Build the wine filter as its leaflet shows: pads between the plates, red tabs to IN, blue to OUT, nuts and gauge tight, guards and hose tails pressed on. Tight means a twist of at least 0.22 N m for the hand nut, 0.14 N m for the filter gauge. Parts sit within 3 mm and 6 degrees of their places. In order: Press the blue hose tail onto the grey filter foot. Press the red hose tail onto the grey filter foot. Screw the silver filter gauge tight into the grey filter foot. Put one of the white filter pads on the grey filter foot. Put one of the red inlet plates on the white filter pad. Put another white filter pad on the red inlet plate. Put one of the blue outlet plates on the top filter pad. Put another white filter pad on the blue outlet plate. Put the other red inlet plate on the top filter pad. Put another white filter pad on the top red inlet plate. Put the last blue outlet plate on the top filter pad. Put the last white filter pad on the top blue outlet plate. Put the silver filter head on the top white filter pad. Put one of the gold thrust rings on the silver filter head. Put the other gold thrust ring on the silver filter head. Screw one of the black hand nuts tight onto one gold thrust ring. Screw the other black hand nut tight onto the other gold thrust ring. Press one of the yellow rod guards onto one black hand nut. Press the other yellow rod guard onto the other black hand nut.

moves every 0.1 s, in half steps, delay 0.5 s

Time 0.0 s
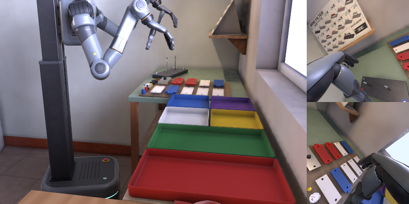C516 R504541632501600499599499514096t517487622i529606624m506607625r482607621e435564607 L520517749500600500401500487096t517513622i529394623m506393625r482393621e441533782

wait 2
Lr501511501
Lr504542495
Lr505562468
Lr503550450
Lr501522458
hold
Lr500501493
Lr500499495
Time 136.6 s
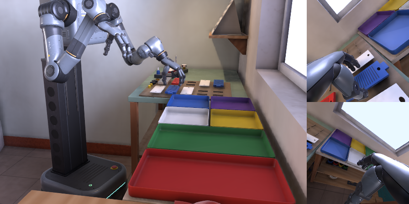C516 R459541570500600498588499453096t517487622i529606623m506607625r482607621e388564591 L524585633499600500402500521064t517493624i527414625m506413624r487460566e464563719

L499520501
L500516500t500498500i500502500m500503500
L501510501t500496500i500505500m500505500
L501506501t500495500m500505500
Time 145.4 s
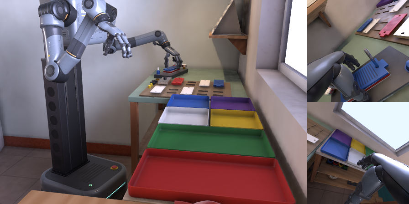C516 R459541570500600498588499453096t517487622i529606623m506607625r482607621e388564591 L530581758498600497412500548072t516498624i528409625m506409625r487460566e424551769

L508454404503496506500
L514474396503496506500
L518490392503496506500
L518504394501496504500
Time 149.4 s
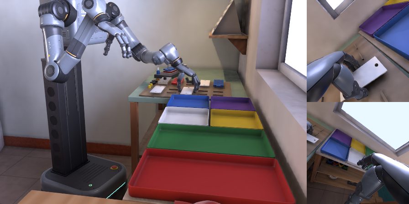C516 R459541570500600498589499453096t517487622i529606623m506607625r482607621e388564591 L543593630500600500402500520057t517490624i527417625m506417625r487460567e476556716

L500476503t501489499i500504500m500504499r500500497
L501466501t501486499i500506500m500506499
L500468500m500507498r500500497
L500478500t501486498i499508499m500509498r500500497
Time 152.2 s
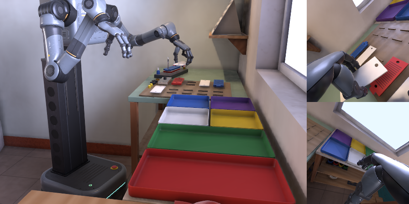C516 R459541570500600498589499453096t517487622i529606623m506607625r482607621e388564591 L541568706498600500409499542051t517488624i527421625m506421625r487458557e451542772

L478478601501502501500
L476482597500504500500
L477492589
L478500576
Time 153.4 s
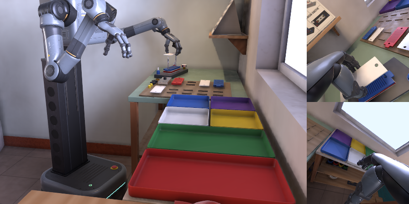C516 R459541571500600498589499453096t517487622i529606623m506607625r482607621e388564591 L530562758500600499412500548051t517488624i527421625m506421625r487458557e423536781

hold
hold
L499500499
L499502499
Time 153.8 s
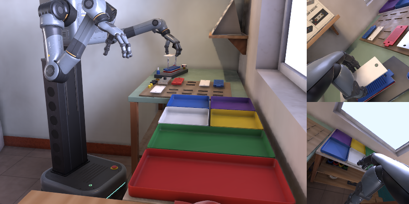C516 R459541570500600498588499453096t517487622i529606623m506607625r482607621e388564591 L530563758500600500412500548051t517488624i527421625m506421625r487458557e423536780

L499504499
L500504500
L500504500
L500506500
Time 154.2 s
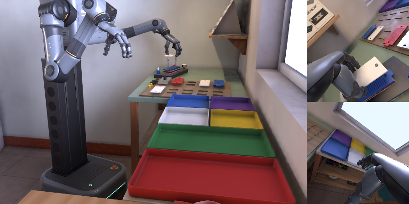C516 R459541570500600498588499453096t517487622i529606623m506607625r482607621e388564591 L530564758499600500412500548051t517488624i527421625m506421625r487458557e423536780

L500510500
L501512499
hold
L499502499
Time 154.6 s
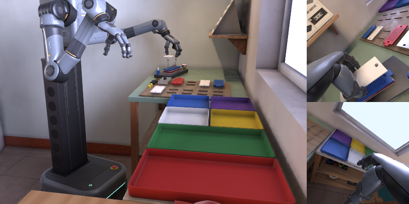C516 R459541570500600498588499453096t517487622i529606623m506607625r482607621e388564591 L530565758499600500412500548051t517488624i527421625m506421625r487458557e423537780

hold
hold
L500522500
L500546500
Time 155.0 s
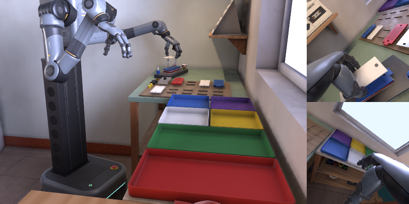C516 R459541570500600498588499453096t517487622i529606623m506607625r482607621e388564591 L530567758499600500412500548051t517488624i527421625m506421625r487458557e423537780

L500560500501500499500
L500562500
L500550500
L499534499t501489499i500505500m500505499r500499500
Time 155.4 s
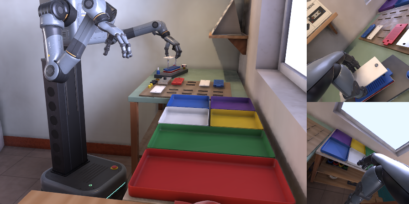C516 R459541570500600498588499453096t517487622i529606623m506607625r482607621e388564591 L530568758499600500412500548051t517488624i527421625m506421625r487458557e422538779

L500522500t500496500i500502500m500502500r500499500
L500514500t500501500i500499500m500499500r500501500
L500508500t500501500i500499500m500499500r500501500
Lt500502500i500498500m500498500
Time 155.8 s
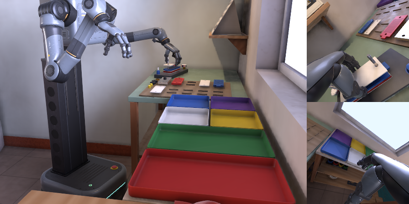C516 R459541570500600498588499453096t517487622i529606623m506607625r482607621e388564591 L530581758500600500412500548051t517488624i527421625m506421625r487458557e421541777

Lt500502500i500498500m500498500
Lt500505500i501494500m500494500r500500502
Lt500507500i501491500m500491500r500501505
Lr500501505
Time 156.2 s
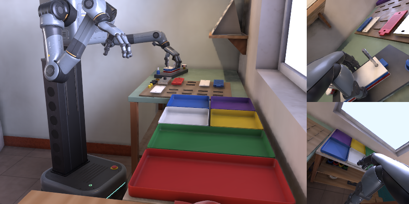C516 R459541570500600498588499453096t517487622i529606623m506607625r482607621e388564591 L530584758500600500412500548055t517490624i527419625m506419625r487458557e420542776

Lt500503500r500501506
L500496500r500501505
L500480500
L500458497r500500502
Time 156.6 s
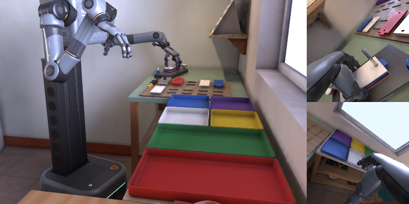C516 R459541570500600498588499453096t517487622i529606623m506607625r482607621e388564591 L530584758500600500412500548066t517495624i527413625m506413625r487459559e420542776

L502436487501498501500
L505420476501496504500
L511416456501494504500
L519424435503492506500
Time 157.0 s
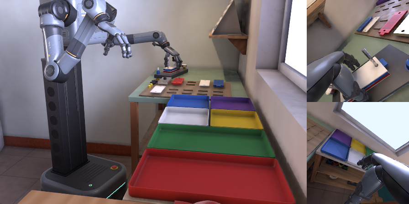C516 R459541570500600498588499453096t517487622i529606623m506607625r482607621e388564591 L530583758500600500412500548072t516498624i528409625m506409625r487460565e420541777

L522444416503490509500
L522468402503490509500t500497500i500503500m500503500
L518498394503490506500t500498500i500501500m500501500
L515522394501490504500t500493500i500503500m500503499r500500499
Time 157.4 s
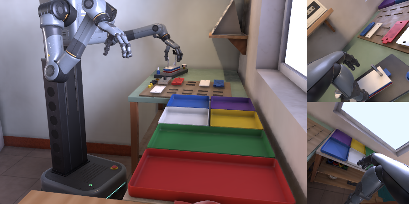C516 R459541571500600498589499453096t517487622i529606623m506607625r482607621e388564591 L531567753498600501411498545072t516498624i528409625m506409625r487460566e425538779

L509542400500490500500t501500500i500501500m500500499r500500501
L507554405499490499500t500495500i500503500m500503500r500500499
L504558405497490497500t500500499i500501500m500501501r500500501
L500554404497490494500t500496500i500502500m500502500r500500499
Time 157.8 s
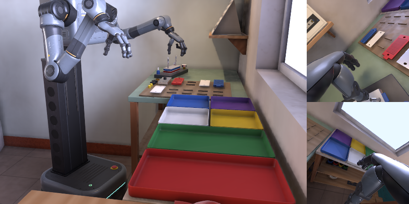C516 R459541570500600498588499453096t517487622i529606623m506607625r482607621e388564591 L536561730492600503408491537069t517496624i527411625m506411625r487460566e439536780

L494546401497488491500t500501500i500501500m500500501r500500501
L488538401497488491500i500501500m500499500
L485536412497490491500i500499500m500499500
L488534429496494493500
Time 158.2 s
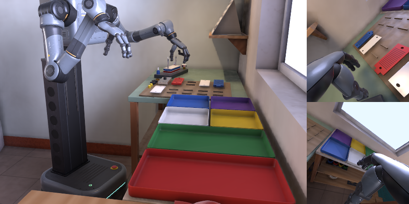C516 R459541571500600498588499453096t517487622i529606623m506607625r482607621e388564591 L537570712492600503405491531063t517492623i527413625m506413624r487460566e449540775

L491532450496496496500m500501500
L496528470
L498518486
L499506496500500500500
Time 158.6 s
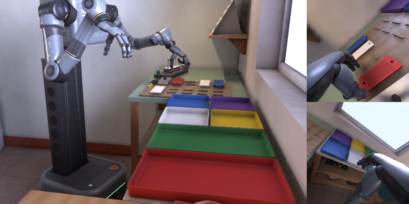C516 R459541570500600498588499453096t517487622i529606623m506607625r482607621e388564591 L536579691497600501403497523063t517492623i527414625m506413625r487460567e454548765

hold
hold
L501508504
L503520506
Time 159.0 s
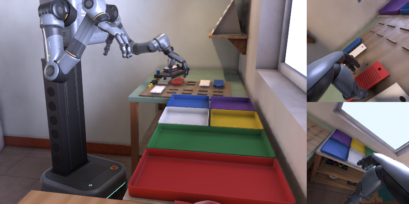C516 R459541570500600498588499453096t517487622i529606623m506607625r482607621e388564591 L535585683499600499402499521063t517493623i527413625m506413625r487460567e455552760

L501524504
L500522503
L500520500
L500520500t500497500i500503500m500503500
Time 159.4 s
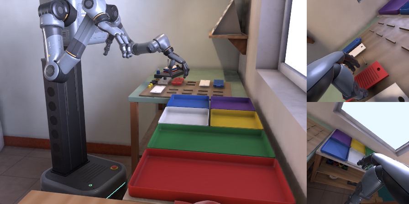C516 R459541570500600498588499453096t517487622i529606623m506607625r482607621e388564591 L535586684499600499402499521063t517493623i527413625m506413625r487460567e454552761

L500512500t500495500i500505500m500505500
L500506500t500495500i500505500m500505500
Lt500495500i500505500m500505500
Lt500501500i500505500m500501500
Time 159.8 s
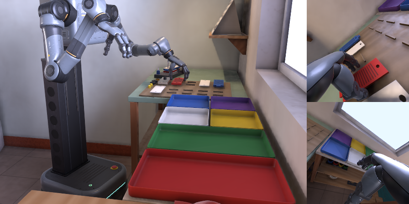C516 R459541570500600498589499453096t517487622i529606623m506607625r482607621e388564591 L535591684499600500402499521063t517493623i527413625m506413625r487460567e453553760

Lt500497500i500501500m500502500
L499498501t501488499i500504500m500505499r500500498
L499488501t501480498i499507499m500509498r500500497
L500476500t501478497i499510499m500510498r500500497
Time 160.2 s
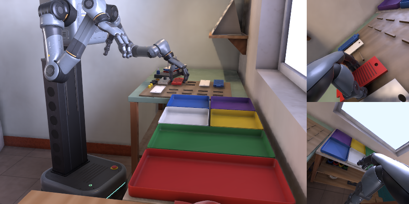C516 R459541570500600498589499453096t517487622i529606623m506607625r482607621e388564591 L535592684499600499402499521054t517489623i527418625m506418625r487460567e452553760

L500466500t501478497i499512499m500512498r500500497
L500466500r500500497
L500478500m500512497r500500497
Lt502478496r500500497
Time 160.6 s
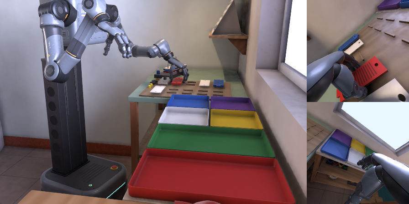C516 R459541570500600498588499453096t517487622i529606623m506607625r482607621e388564591 L535592684499600500402499521052t517487623i527419625m506419625r487460565e452553760

hold
Lr500499497
L500496503
L501484516
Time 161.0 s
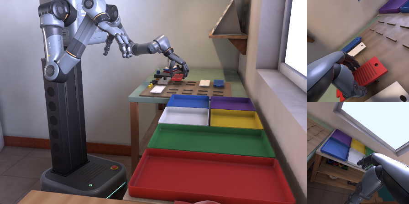C516 R459541570500600498588499453096t517487622i529606623m506607625r482607621e388564591 L535585684499600499402499521051t516487624i527420625m506420625r487460561e454552761

L503470533500504500500t503478497r500499499
L509458555501510501500
L511454575501514504500
L516452587501516504500
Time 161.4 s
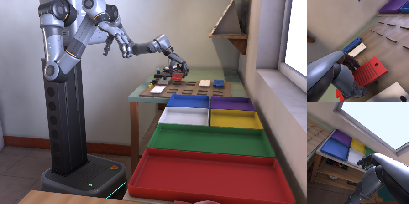C516 R459541570500600498588499453096t517487622i529606623m506607625r482607621e388564591 L535585684499600499402499521051t516487623i527420625m506420625r487459558e454552761

L519454592500516503500e480448552
L515460594500516503500
L508462595500514503500
L502464598500510503500
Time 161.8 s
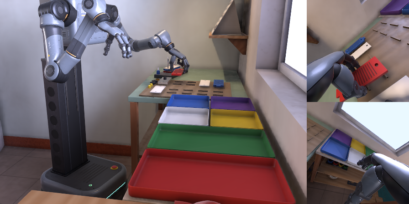C516 R459541570500600498588499453096t517487622i529606623m506607625r482607621e388564591 L536578695498600500404498527051t517487624i527420625m506420625r487458557e452546768

L496464600500508500500
L488464600499508499500
L478466598499506499500
L472474596500504497500
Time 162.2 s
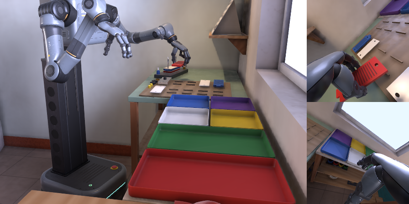C516 R459541570500600498589499453096t517487622i529606623m506607625r482607621e388564591 L539569716496600500408496538051t517487624i527420625m506420624r487458557e446537778

L471482591500504497500
L474490583499504499500
L479498567499502499500
L486508546
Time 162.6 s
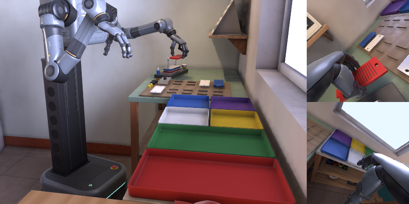C516 R459541570500600498589499453096t517487622i529606623m506607625r482607621e388564591 L536561737497600499410497544051t517487624i527420625m506420624r487458557e435533783

L491516528
L495516513
L499512501t501477496m500510498r500499499
L500506497
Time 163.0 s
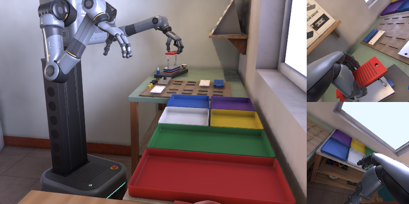C516 R459541571500600498589499453096t517487622i529606623m506607625r482607621e388564591 L530559756499600498411500546051t517487624i527420625m506420624r487458557e424532783

L501502499
hold
L500500500
hold
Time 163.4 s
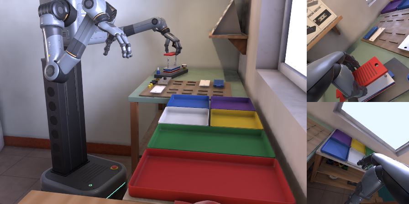C516 R459541570500600498589499453096t517487622i529606623m506607625r482607621e388564591 L530562758499600498411500546051t517487624i527420625m506420625r486457556e422533782

hold
L499502499500502500500
L499504499
L499504499
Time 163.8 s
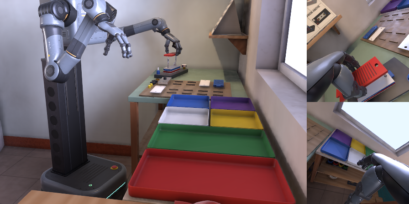C516 R459541570500600498588499453096t517487622i529606623m506607625r482607621e388564591 L530562758499600498411500546051t516487624i527420625m506420625r486457556e423533782

L499504501
L500504500
L500506500
L500508500
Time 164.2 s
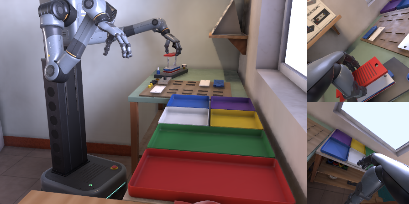C516 R459541570500600498588499453096t517487622i529606623m506607625r482607621e388564591 L530563758499600498412500547051t516487624i527420625m506420625r486457556e422533782

L500510500
hold
L500502500
hold
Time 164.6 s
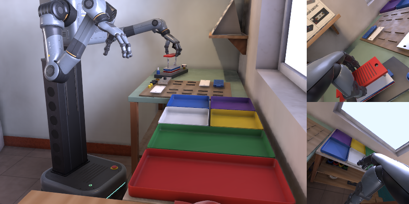C516 R459541570500600498588499453096t517487622i529606623m506607625r482607621e388564591 L530564758499600498412500547051t516487624i527420625m506420625r486457556e422534782

hold
L500520500501500501500
L500542500
L500556500
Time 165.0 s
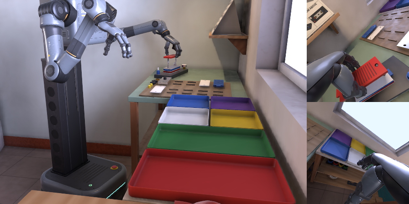C516 R459541570500600498588499453096t517487622i529606623m506607625r482607621e388564591 L530565758499600498412500547051t516487624i527420625m506420625r486457556e422534782

L501558501
L500548500t503477497
L499532499t502483498i499508499m500508499
L499522499t501494500i500503500m500503500
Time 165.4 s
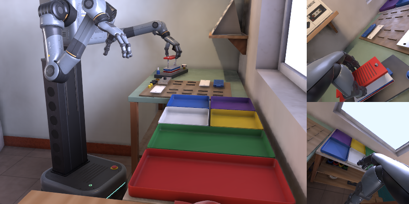C516 R459541570500600498588499453096t517487622i529606623m506607625r482607621e388564591 L530570758498600499412499547051t516487624i527420625m506420625r486457556e422535781

L500514500t500501500i500499500m500499500
L500506500t500501500i500499500
L500502500t500501500i500498500m500498500
Lt500502500i500498500m500498500
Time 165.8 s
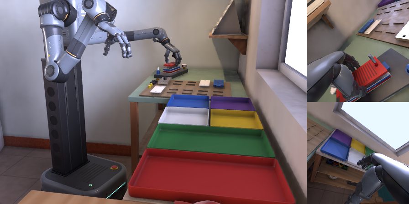C516 R459541570500600498588499453096t517487622i529606623m506607625r482607621e388564591 L530581758498600499412499547051t517487624i527420625m506420625r486457556e421538779

Lt500505500i501495500m500495500r500501502
Lt500508500i501492500m500492500r500501505
Lr500501505
Lr500501505
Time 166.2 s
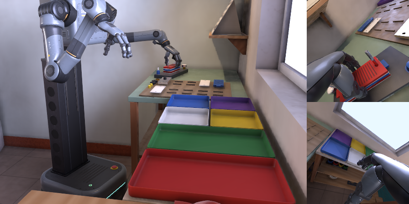C516 R459541570500600498588499453096t517487622i529606623m506607625r482607621e388564591 L530582758498600499412499547055t517490624i527418625m506418625r486457556e421538779

L500496500t500501500r500501505
L499478499r500501505
L500458497
L502436487
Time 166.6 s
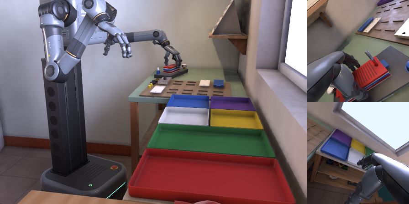C516 R459541570500600498588499453096t517487622i529606623m506607625r482607621e388564591 L530582758498600499412499547070t516497624i527411625m506411625r487458560e421538779

L503422477500500503500
L507422458501498504500
L510436435501498504500
L513458413503498506500
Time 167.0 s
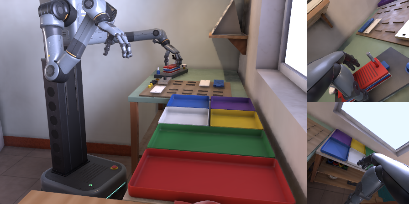C516 R459541571500600498588499453096t517487622i529606623m506607625r482607621e388564591 L530578758498600499411499547072t516498624i528410625m506410625r487460566e421537780

L515480397503498509500
L513498389503498509500
L510510388504498507500
L507520388503498506500
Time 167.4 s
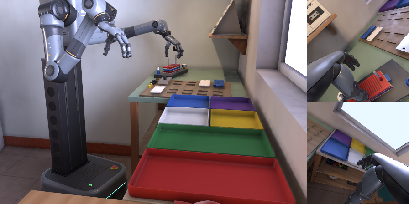C516 R459541571500600498588499453096t517487622i529606623m506607625r482607621e388564591 L531562749496600500411497546072t516498624i528410625m506410625r487460567e427533782

L505528393503496506500
L500534392503496506500
L495536394501496504500t500498500i500502500m500503500
L490538396500496503500t500496500i500504500
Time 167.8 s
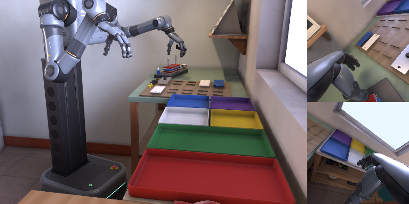C516 R459541570500600498588499453096t517487622i529606623m506607625r482607621e388564591 L534561726490599503411490544072t516498624i528410625m506410625r487460567e441531782

L483540398500496503500
L473544399500494500500t501495500i500501500m500502499
L466546397500494497500t500499500
L457540400499492496500t500496500i500502500m500503500
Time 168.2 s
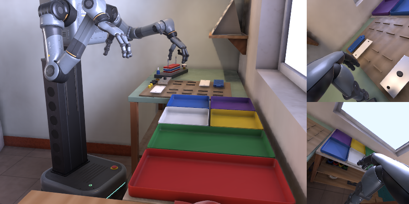C516 R459541570500600498588499453096t517487622i529606623m506607625r482607621e388564590 L534568703485599505410485541071t516497624i527410625m506410625r487460567e457532777

L450532404497490494500t500501500i500501500m500500501
L444522407497490491500
L441514407499490490500i500499500m500499500
L443508405497490489500
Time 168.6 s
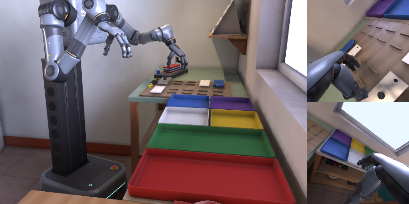C516 R459541570500600498588499453096t517487622i529606623m506607625r482607621e388564590 L529577681485599505408484537063t517493624i527413625m506414624r487460567e466540766

L444508407496490490500
L452510418496490490500e505528429
L459512431496492490500e503520439
L472514450497494494500e501516455
